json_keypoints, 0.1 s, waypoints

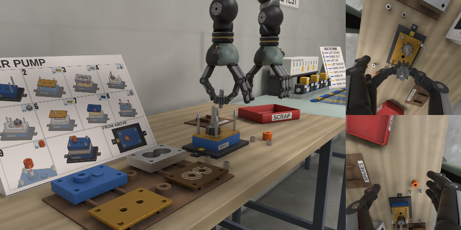R 413 -236 142, 0 0 -100, -100 1 0, 103, tips 0 -61 145, 23 59 147, 0 59 147, -23 59 147. L 446 -13 151, 0 0 -100, 95 30 0, 28, tips 0 23 143, 23 -78 145, 0 -23 146, -23 -81 144. Base. Camera -32 737 287, 65 -73 -21, -75 -66 -1
{"right": {"points": [413.3, -236.3, 262.3, 474.7, -236.4, 142.3, 351.9, -235.1, 142.3], "thumb": [0.0, -61.2, 144.9], "index": [23.0, 59.2, 146.7], "middle": [0.0, 59.2, 146.8], "ring": [-23.0, 59.4, 146.8]}, "left": {"points": [445.9, -13.1, 270.9, 468.9, -5.5, 150.9, 422.9, -19.8, 150.8], "thumb": [0.0, 22.9, 143.4], "index": [23.0, -77.8, 144.8], "middle": [0.0, -22.9, 145.6], "ring": [-23.0, -81.3, 144.1]}, "base": [0.0, 0.0, 0.000]}

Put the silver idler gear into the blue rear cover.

{"right": {"points": [413.5, -236.3, 262.2, 475.1, -235.9, 142.2, 351.6, -235.7, 142.3], "thumb": [0.0, -61.7, 144.8], "index": [23.0, 59.0, 146.7], "middle": [0.0, 59.1, 146.7], "ring": [-23.0, 59.2, 146.7]}, "left": {"points": [446.5, -13.4, 238.4, 461.6, -8.2, 118.3, 429.8, -18.0, 118.5], "thumb": [0.0, -3.4, 130.8], "index": [23.0, -77.7, 144.8], "middle": [0.0, 18.1, 122.7], "ring": [-23.0, -81.8, 143.9]}, "base": [0.2, 0.4, 0.000]}
